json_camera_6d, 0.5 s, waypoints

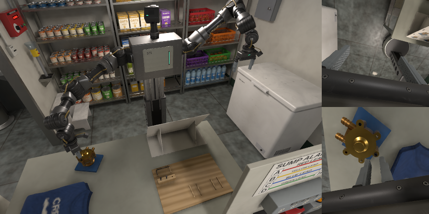R -501 292 1035, 3 78 63, 65 46 -60, 20. L 548 -257 1146, 3 78 63, -96 19 -19, 110. Base. Camera 1023, -4 -78 -63
{"right": {"position": [-0.501, 0.292, 1.035], "rotation": [0.759, -0.427, 0.492, 0.651, 0.464, -0.601], "gripper": 0.020}, "left": {"position": [0.548, -0.257, 1.146], "rotation": [0.267, 0.600, -0.754, -0.963, 0.195, -0.187], "gripper": 0.110}, "base": [0.000, 0.000, 0.000]}

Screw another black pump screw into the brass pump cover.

{"right": {"position": [-0.500, 0.289, 1.031], "rotation": [0.169, -0.621, 0.765, 0.985, 0.082, -0.151], "gripper": 0.020}, "left": {"position": [0.548, -0.258, 1.145], "rotation": [0.267, 0.600, -0.754, -0.963, 0.195, -0.186], "gripper": 0.110}, "base": [0.000, 0.000, 0.000]}
